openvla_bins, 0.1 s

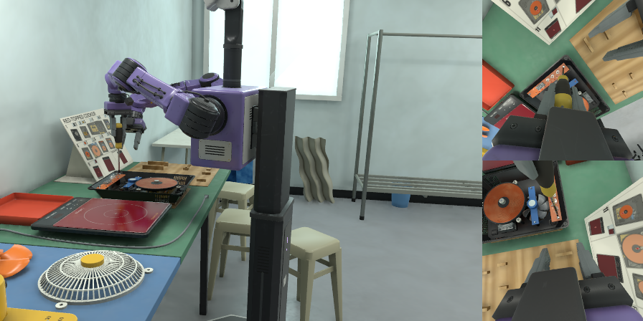R -480 -62 1875, -10 92 -38, -99 -6 10, 54. L -485 -109 1739, -4 98 21, 83 -9 54, 29. Base. Camera 510, 4 -97 -22

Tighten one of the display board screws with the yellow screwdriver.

128 128 128 128 128 128 147 128 128 129 127 172 138 0 128 128 128
